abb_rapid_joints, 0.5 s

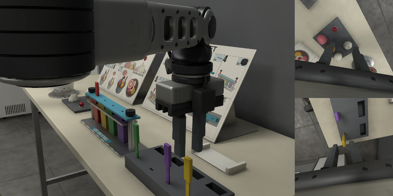R joints 107 89 -109 116 -90 88 -60, 342 -404 143, 0 0 -100, 100 -4 0, 28. L joints 104 75 -101 109 -85 91 -109, 396 361 182, 0 -1 -100, -61 79 -1, 46. Torso joints 407. Base. Camera 12 -776 374, 53 80 -27, 84 -55 -1
T_ROB_R: MoveAbsJ [106.6,88.6,-108.6,116.1,-90.4,88.0,-60.0], vmax, fine, tool0;
T_ROB_R: g_MoveTo 28.1;
T_ROB_L: MoveAbsJ [104.2,74.9,-100.7,108.7,-85.4,91.4,-109.0], vmax, fine, tool0;
T_ROB_L: g_MoveTo 45.7;
Set_torso [406.5];
Set_base [0.0,0.0,0.0];

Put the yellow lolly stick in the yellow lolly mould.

T_ROB_R: MoveAbsJ [102.5,88.1,-110.9,115.9,-93.4,82.1,-59.4], vmax, fine, tool0;
Set_base [0.1,0.0,0.0];
